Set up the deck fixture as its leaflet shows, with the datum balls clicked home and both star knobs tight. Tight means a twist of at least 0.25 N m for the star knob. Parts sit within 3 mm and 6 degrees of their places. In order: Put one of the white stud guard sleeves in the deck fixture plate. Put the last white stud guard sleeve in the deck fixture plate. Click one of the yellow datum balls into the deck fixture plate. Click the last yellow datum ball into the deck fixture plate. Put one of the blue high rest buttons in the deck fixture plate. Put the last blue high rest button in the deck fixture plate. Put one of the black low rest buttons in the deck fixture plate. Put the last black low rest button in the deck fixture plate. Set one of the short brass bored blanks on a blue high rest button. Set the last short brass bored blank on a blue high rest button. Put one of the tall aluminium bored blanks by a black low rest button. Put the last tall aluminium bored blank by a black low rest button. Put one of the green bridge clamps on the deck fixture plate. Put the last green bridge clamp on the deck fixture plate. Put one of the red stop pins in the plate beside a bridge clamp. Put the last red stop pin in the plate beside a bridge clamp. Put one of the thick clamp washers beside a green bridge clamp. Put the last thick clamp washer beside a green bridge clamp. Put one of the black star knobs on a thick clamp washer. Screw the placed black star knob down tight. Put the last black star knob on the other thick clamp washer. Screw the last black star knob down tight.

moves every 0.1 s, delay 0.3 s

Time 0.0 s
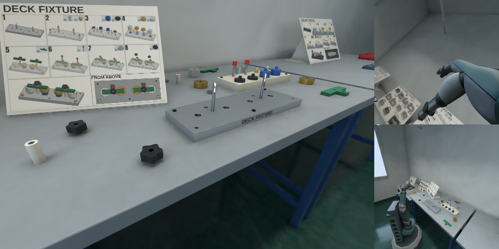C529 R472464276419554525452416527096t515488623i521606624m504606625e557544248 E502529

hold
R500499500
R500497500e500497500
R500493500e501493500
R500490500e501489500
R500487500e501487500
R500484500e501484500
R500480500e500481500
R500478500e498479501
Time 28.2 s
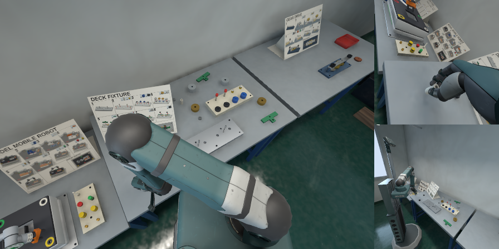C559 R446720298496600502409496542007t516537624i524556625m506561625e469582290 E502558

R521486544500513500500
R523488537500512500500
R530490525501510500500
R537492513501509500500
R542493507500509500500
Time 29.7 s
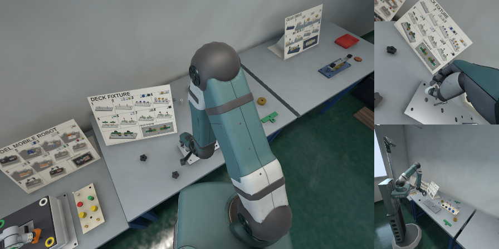C559 R499702341498600503459497591007t516536624i524556625m506560625e511563318 E502558

R521505518500507499500
R512504509t499517494i499493498
hold
hold
hold
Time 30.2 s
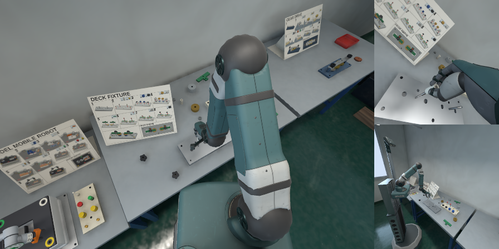C559 R514702354499600503477497597007t516536624i524556625m506560625e525562322 E502558

hold
hold
Rm500488494
R500500500
hold
hold
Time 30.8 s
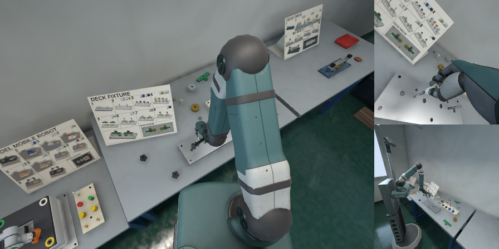C559 R514702355499600503477497597007t515536624i524555625m506561625e526562323 E502558

R498504500501498499500
R496509499502496499500
R497511499502497499500
R499511500
R500513500
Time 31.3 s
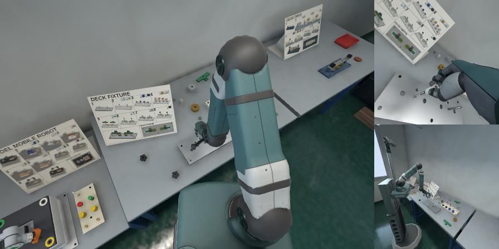C559 R514703355500600504475496597007t515536624i524555625m507560625e525563323 E502558

R500516500
R500522500
R500527500
R501529499
R500527500t501518493i499496498
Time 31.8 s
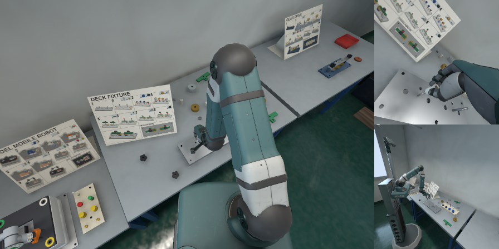C559 R513711355501600505473495596007t515536624i524554625m507560625e524570328 E502558

R500519500
R500512500
R501506500
hold
hold
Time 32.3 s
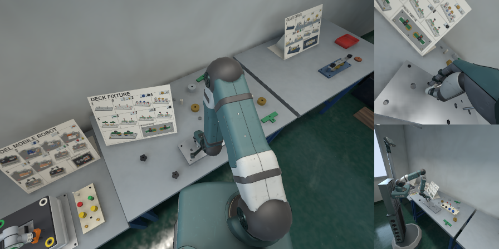C559 R513723355501600505473495596006t516536624i524554625m507560625e522584335 E502558

Rt500513495i499497499m499491496
Rt500505499i500499500m500497499
Rt500499500i500501500m500501500
Rt500497500i500503500m500503500
Rt500495500i500505500m500505500
hold
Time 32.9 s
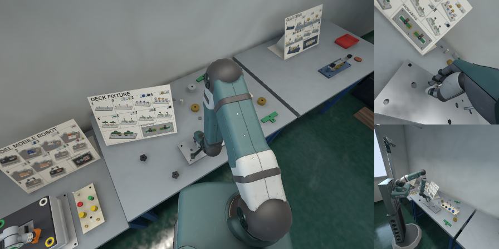C559 R514724355501600506473495596007t516536624i525555625m506560625e522586336 E502558

Ri500503500m500501500
Ri500504500m500499500
R500498500t499497500i500506500m500501500
R500490500t499497500
R500480500i499504500
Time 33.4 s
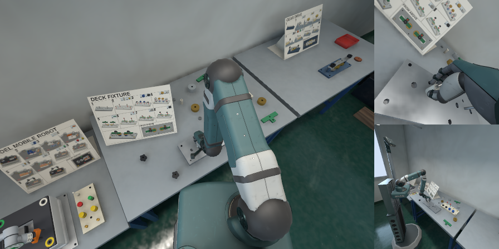C559 R514725355501600506473495596017t516530624i525560625m506565625e522586336 E502558

R500473500
R499470502t500496500i499504500m500503500
R496471513501498499500
R492475526502495497500t500497500
R488482538502493495500
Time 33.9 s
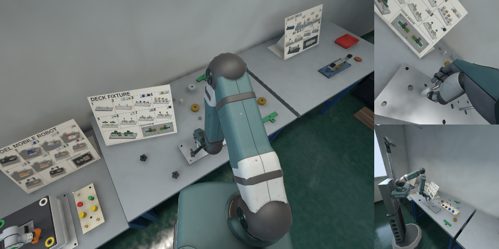C559 R513717355501600506473495596024t515528624i524566625m506566625e523578333 E502558

R485487546502492494500
R484491549503491494500
R484494549504491494500
R484497549504491494500
R484499550504492494500
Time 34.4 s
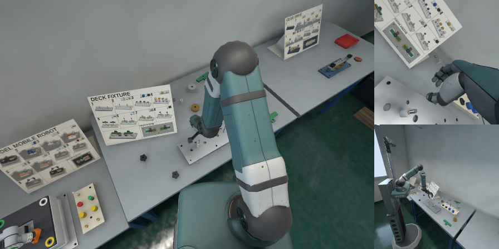C559 R509705370507599509464494593030t515524624i523570625m506569625e523568326 E502558

R484501550504492494500
R484503550504492494500
R484505549504492494500
R484507549504492494500
R484511548504492494500
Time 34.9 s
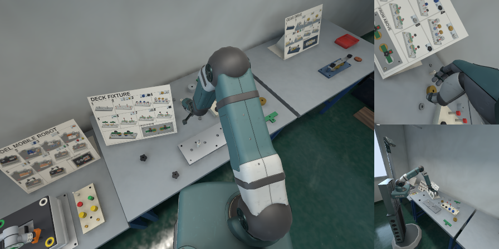C559 R501704398516597517449494586030t515524624i523570625m506569625e521574330 E502558

R485515547504492494500
R486520543504493495500
R488524537504494496500
R492525525503496497500
R496521512502498499500
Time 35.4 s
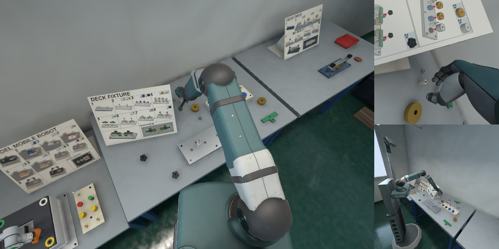C559 R494709424524594525436496577030t515524624i523570625m506569625e518592337 E502558

R498513504
hold
hold
hold
hold
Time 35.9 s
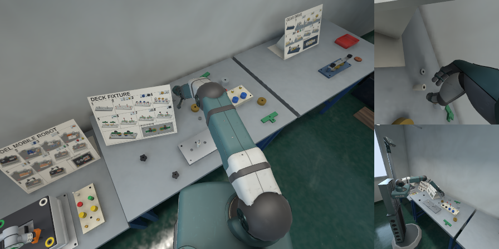C559 R490719436527592530431497572030t515524624i523570625m506569625e517611340 E502558

R499506500
R499513500
R499519500
R499520500t500505500i500497500m500495500
R499516500
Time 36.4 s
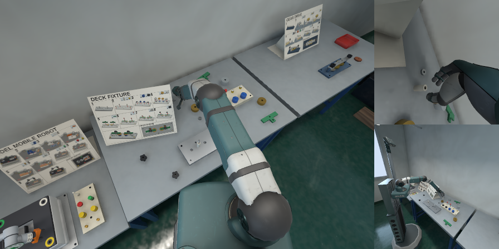C559 R490721436527591530431496572030t515524624i523570625m506569625e517612340 E502558

R500511500t500505500
Rt500504500i500497500m500495500
Rt500504500m500495500
R500500500t500504500i500497500m500495500
Rt500504500i500497500m500495500
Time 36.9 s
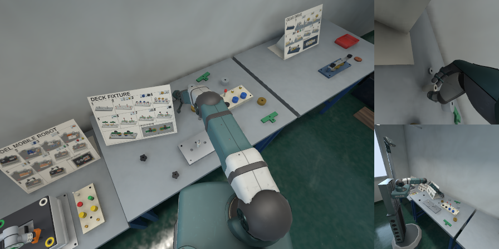C559 R490730436527592530431497572022t515529624i523567625m506564625e517621340 E502558

Rt500499500i500497501m500499500
Ri500497501m500501500
Ri500496500
Ri500494500
R500498499i500494500
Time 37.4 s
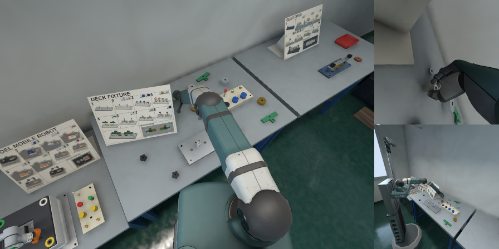C559 R490729437527591530431496572015t515531625i524563626m506560626e517621340 E502558

R504491496t500502500i500499500m500499500
R509482492t501509498i499498498m500496498
R520476482500502500500t501513496i499497497m500494497
R531475473500503500500t501510497i499496498m500496498
R537476468500504500500t501511497i499494498m499495498
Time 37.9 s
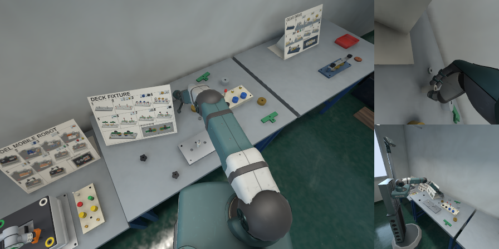C559 R491727435527591530431496572014t515530625i524558626m506560626e517619340 E502558

R539479466499505500500t501512496i499493498
R541481465499505500500t501514496i499492498m499494498
R541482465499505500500t501516495i499491497m500493497
R542482464499506500500t502517494i498490497m500492497
R542483464499506500500
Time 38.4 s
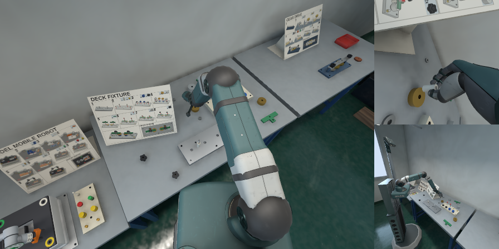C559 R507715420529591529436496577011t515533624i524559625m506559625e523594339 E502558

R542485465499507500500t502517494
R543486465499507500500i498491496
R543487464499508499500
R543488464499508500500
R543491464500509500500
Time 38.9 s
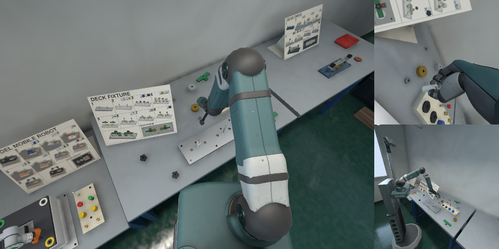C559 R528706400532591525446496584010t515534624i524558625m506559625e532576333 E502558

R541494466500509500500
R533501473499507499500
R523505483499505499500
R512505491
hold
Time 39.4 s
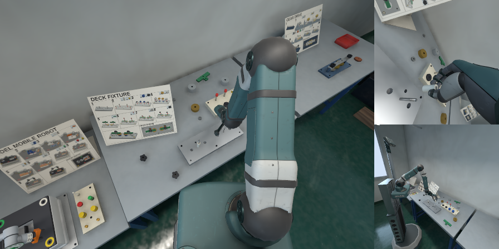C559 R548701381535591520459496591010t515534624i523558625m506559625e543566328 E502558

hold
R501500500
hold
hold
hold
R501504501501502502500
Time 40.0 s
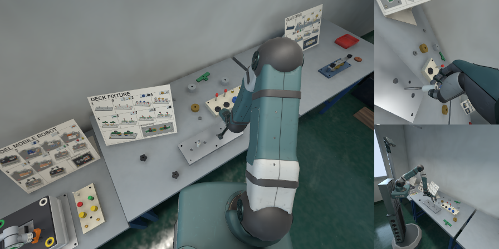C559 R553702377536591518462497592010t515534624i523558625m506559625e547567328 E502558

R501508502501503503500
R500510502501502502500
R500511500
R500513500
R500517499
R500527498
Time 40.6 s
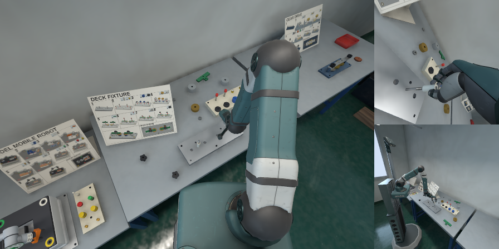C559 R553705378535592518464495593010t515534624i523558625m506559625e547569329 E502558

R500534499
R500531500
R501527500
R501521501
R501514501t500517494
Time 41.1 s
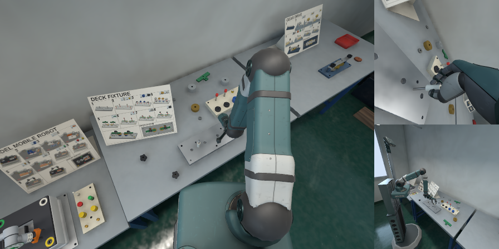C559 R553715377535592519465495593010t515534624i523558625m506559625e548579335 E502558

hold
R501502501
R501501501
hold
R501501501t501520492i498490496m499490495
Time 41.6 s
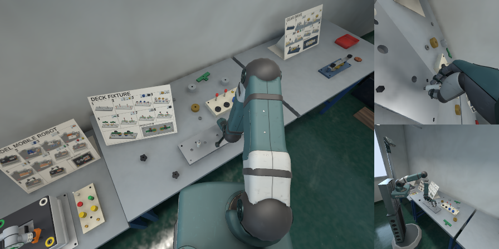C559 R553724377535592519464495593010t515534624i524558625m506559625e548588339 E502558

R501503501t501525490i498488496m499487494
R501506501t501526489i498487495
R501507501
R501507501t502526489m500486493
R501505501
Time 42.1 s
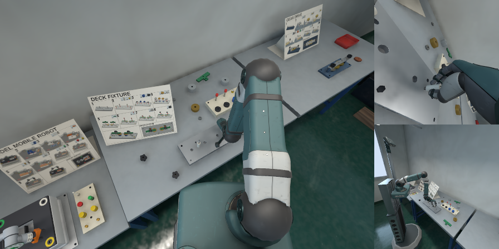C559 R553725377535592519464494593009t515535623i524558625m506559625e548588339 E502558

Rt502520492i497492497m500489495
Rt501507498i499498499m499496498
Rt501499500i500502500m499501500
Rt501497500i501504500m499503500
Rt501497500i501504500m500503500
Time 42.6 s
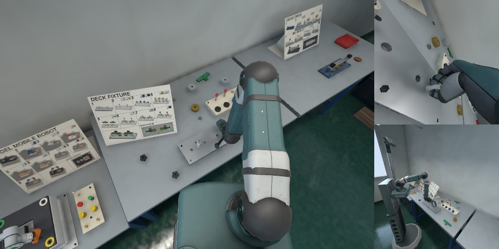C559 R553727377534592519465494593008t512535623i524556624m507559625e548591340 E502558

R501500501
R501498500t501496500i500505500m500504500
R500490500i499505501m500504500
R500480500t502497501i499505501
R500473500
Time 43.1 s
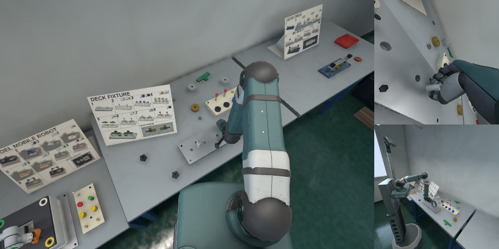C559 R553728378535592519465494593016t513531623i525560624m506563625e548591340 E502558

R501470500500501501500m501501500
R506471503500503502500
R513475507499506503500t500497500i500503500m501502500
R526480515499511505500m500502500
R538485522499516508500
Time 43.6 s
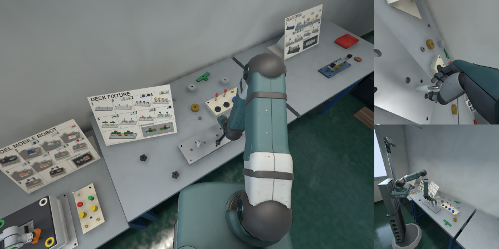C559 R553717378534592519465494594024t515527624i524566625m506567625e548581336 E502558

R546490525499519509500
R548494526500520510500t501500500
R549496526500520510500
R549498525500519509500
R549500525501518509500
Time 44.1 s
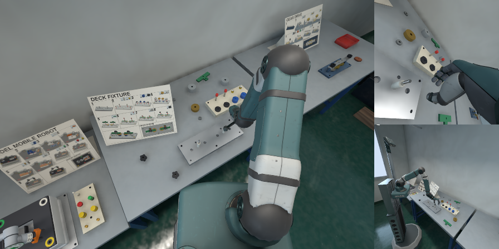C559 R568707386527596510488493599030t514525624i524569625m506569625e556573330 E502558

R549503525501518509500
R547506525501517509500
R544509522502516508500
R533512516502512506500
R520512509501507503500
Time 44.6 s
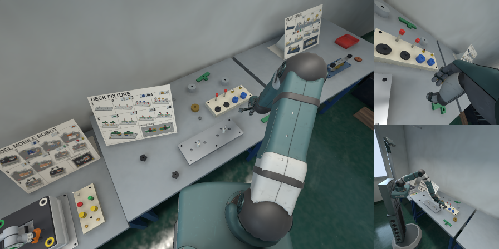C559 R593707399511599504525493597029t515525624i524569625m506569625e569578330 E502558

R509508504501503501500
hold
hold
hold
B503500501
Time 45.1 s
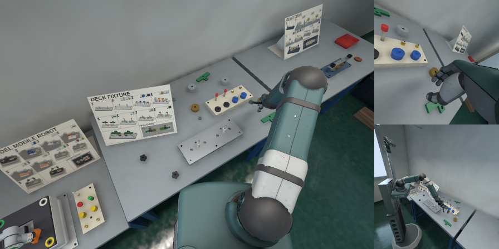C559 R607712407502600504543495590029t515525624i524569625m506569625e576589331 E502558

B513500503
B527500506
B541500509
B551501511
B558501513
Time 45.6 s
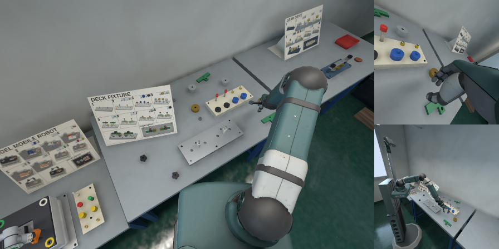C558 R607712407502600505543494590029t515525624i524569625m506569625e576589333 E502558

B560501512
B560501512
B556501512
B548500510
B536500507
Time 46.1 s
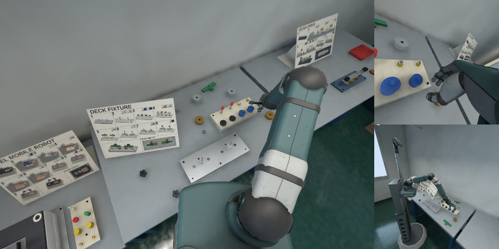C559 R607712407502600505543495590029t515525624i524569625m506569625e576589331 E502558

B523500506
hold
hold
hold
hold
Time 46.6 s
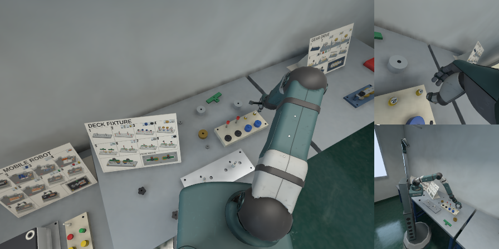C559 R607713406502600505543495590029t515525624i524569625m506569625e576589330 E502558

hold
R499506501
R498511500
R497514500500499500500
R498513501
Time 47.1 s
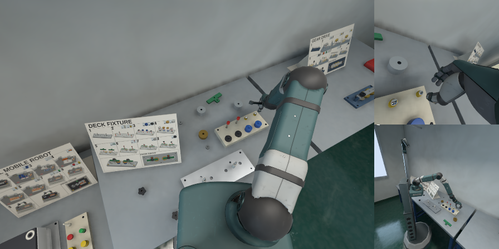C559 R607712407502600505543495590029t515525624i524569625m506569625e576589331 E502558

R499508500
hold
hold
hold
hold
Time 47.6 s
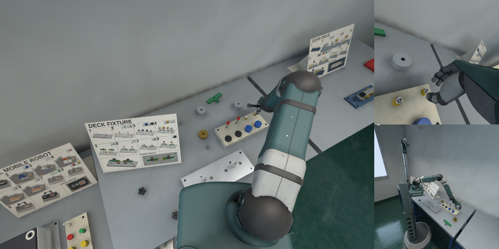C559 R606718407502600505542495590029t515525624i524569625m506569625e576594333 E502558

R498506500
R497513500
R497519500
R498520500t500505500i500495500m500494500
R499516500i500490500m500490500
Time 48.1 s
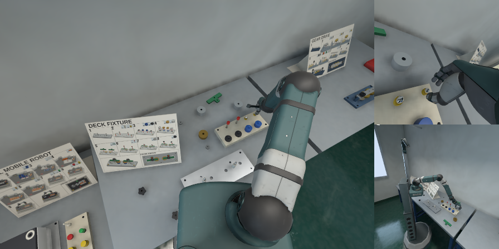C559 R606720407502600505542495590029t515525624i524569625m506569625e576594333 E502558

R499511500t500505500i500493500m500495500
R499506499t500504500i500495500m500495500
Rt500504500i500498500
Rt500504500
Rt500502499m500499499
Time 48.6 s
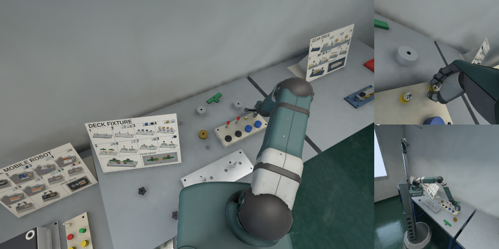C559 R605728407502600505542495591017t515529624i524561625m506562625e576602335 E502558

Rt501507498i499497499m500497498
Rt501511496i499495498m500495497
Rt501513496i498494498m499493497
Rt501513496i499494498
R500501500t501514496i499493498m499492497
